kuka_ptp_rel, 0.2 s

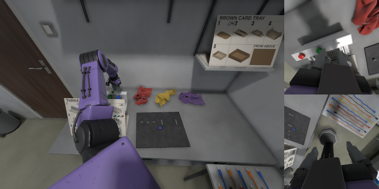R joints 168 33 40 112 -3 -99 76, 392 -162 492, 0 0 -100, 0 -100 0, 94. L joints 141 59 -36 65 3 -57 -21, 318 736 168, 0 1 -100, 34 -94 -1, 40. Torso joints 825. Base. Head 53 45. Camera 98 65 783, 42 56 -71, 80 -60 0

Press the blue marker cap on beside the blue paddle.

R: PTP_REL {A1 0.12, A2 0.11, A3 -0.03, A4 0.13, A5 -0.01, A6 -0.01, A7 0.03}
L: PTP_REL {A1 0.85, A2 -3.09, A3 3.56, A4 6.54, A5 -5.56, A6 3.15, A7 -9.27}
